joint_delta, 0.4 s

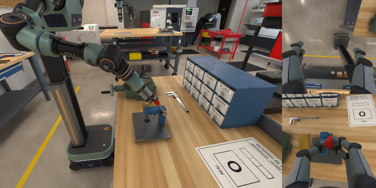R joints -7 66 76 89 -42 61, 526 -603 198, 64 10 -76, 11 -99 -4, 7, tips 0 -15 145, 12 14 147, -12 4 142. L joints -8 141 118 -46 61 -70, 409 361 458, 0 0 -100, 0 -100 0, 126, tips 0 75 145, 12 -74 147, -12 -74 147. Torso joints 937. Camera 423 -1073 499, 10 85 -51, 99 -12 -1

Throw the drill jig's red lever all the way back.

R693379446250379598493t500520490i500481492m500498500 L494506496506496496500
